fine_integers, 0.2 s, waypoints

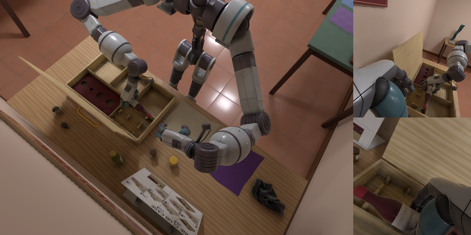R 487 -98 934, -8 -1 -100, 100 -3 -8, 42, tips 22 27 153, 29 90 154, 6 90 154. L 584 267 1280, -58 -33 -74, -57 82 8, 60, tips 21 -18 153, 30 -98 154, 6 -99 154. Base. Camera 906 425 2197, -36 -18 -91, -59 80 8
48732,-9828,93383,-22237,-21528,952,4223,2169,2725,15271,2932,8966,15425,606,9010,15398,58446,26720,127974,7614,-22928,1802,5972,2102,-1808,15329,3004,-9786,15431,566,-9855,15440,0,0,0

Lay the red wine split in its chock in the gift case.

49887,-9599,93600,-21543,-21246,1609,2741,2465,6141,14229,2937,6728,14840,617,7684,15007,58386,26714,128023,7615,-22928,1810,6009,2102,-1787,15328,3005,-9804,15433,571,-9880,15436,8,-2,-2
